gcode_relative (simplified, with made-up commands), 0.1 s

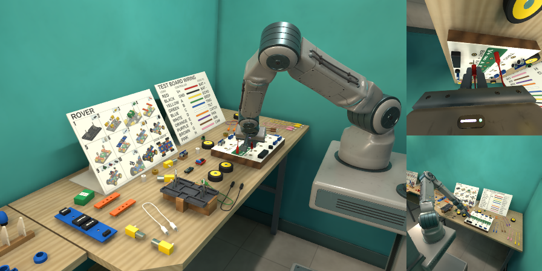R 462 -108 87, 13 -65 -75, 98 20 -1, 10. Base. Camera 75 1042 609, 44 -82 -38, -88 -48 2

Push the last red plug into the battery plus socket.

G91 G1 X0.8 Y1.6 Z-1.1 A-0.9 B-0.3 C0.2 S0.4
